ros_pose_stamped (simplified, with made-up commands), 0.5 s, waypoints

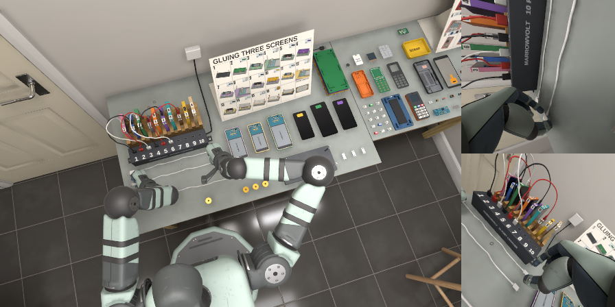R 471 -139 142, -1 14 -99, 100 9 0, 11, tips 13 23 105, 13 56 105, 6 36 63, -8 34 55. L 488 175 15, 1 59 -81, -100 -2 -2, 8, tips 13 -24 104, 13 -54 105, 5 -36 62, -8 -34 55. Base. Camera 184 -106 1253, 25 -10 -96, -28 -96 2
right_pose: {position: {x: 0.4713, y: -0.1388, z: 0.1423}, orientation: {x: -0.675, y: -0.735, z: -0.048, w: 0.052}}
right_gripper: {position: 0.0108}
right_thumb: {thumb_x: 0.0128, thumb_y: 0.0227, thumb_z: 0.1047}
right_index: {index_x: 0.0125, index_y: 0.0557, index_z: 0.1052}
right_middle: {middle_x: 0.0055, middle_y: 0.0365, middle_z: 0.0626}
right_ring: {ring_x: -0.0083, ring_y: 0.0337, ring_z: 0.0554}
left_pose: {position: {x: 0.4883, y: 0.1752, z: 0.0153}, orientation: {x: -0.681, y: 0.664, z: 0.212, w: 0.225}}
left_gripper: {position: 0.0083}
left_thumb: {thumb_x: 0.0126, thumb_y: -0.0243, thumb_z: 0.1043}
left_index: {index_x: 0.0128, index_y: -0.0543, index_z: 0.1053}
left_middle: {middle_x: 0.0055, middle_y: -0.0363, middle_z: 0.0625}
left_ring: {ring_x: -0.0081, ring_y: -0.0339, ring_z: 0.0554}
base: {forward: 0.0000, left: 0.0000, turn_left: 0.000}

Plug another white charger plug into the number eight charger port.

right_pose: {position: {x: 0.4712, y: -0.1387, z: 0.1424}, orientation: {x: -0.675, y: -0.735, z: -0.048, w: 0.051}}
right_gripper: {position: 0.0110}
right_thumb: {thumb_x: 0.0127, thumb_y: 0.0225, thumb_z: 0.1047}
right_index: {index_x: 0.0124, index_y: 0.0554, index_z: 0.1052}
right_middle: {middle_x: 0.0055, middle_y: 0.0366, middle_z: 0.0628}
right_ring: {ring_x: -0.0083, ring_y: 0.0337, ring_z: 0.0555}
left_pose: {position: {x: 0.4886, y: 0.1754, z: 0.0106}, orientation: {x: -0.681, y: 0.664, z: 0.212, w: 0.225}}
left_gripper: {position: 0.0084}
left_thumb: {thumb_x: 0.0125, thumb_y: -0.0244, thumb_z: 0.1044}
left_index: {index_x: 0.0128, index_y: -0.0537, index_z: 0.1052}
left_middle: {middle_x: 0.0054, middle_y: -0.0364, middle_z: 0.0619}
left_ring: {ring_x: -0.0082, ring_y: -0.0339, ring_z: 0.0555}
